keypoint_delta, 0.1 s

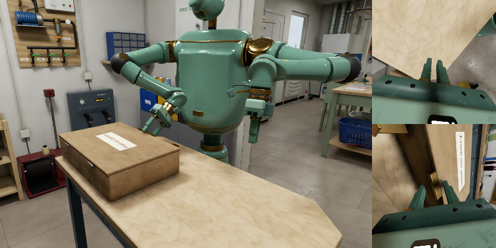R -155 342 963, -57 64 -51, -48 -77 -43, 44. L 210 259 687, -9 99 -14, 50 17 85, 13. Base. Camera 438, 0 30 95, 100 -1 0

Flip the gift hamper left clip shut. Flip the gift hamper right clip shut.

R501499504500499498500499499 L501498505500500498500499498 B464496464
